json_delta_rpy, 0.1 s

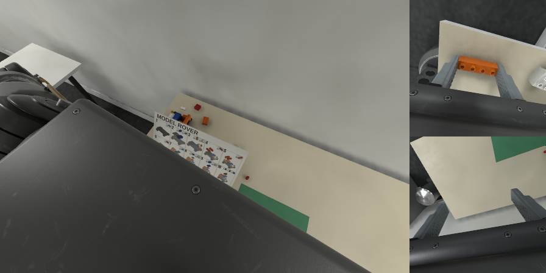R 357 -478 549, 0 0 -100, 0 100 0, 110. L 101 490 17, 1 0 -100, 99 12 0, 63. Base. Head 32 62. Camera 105 34 830, 40 25 -88, 53 -85 0

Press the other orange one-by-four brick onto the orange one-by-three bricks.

{"left": {"grip": 0.44}}
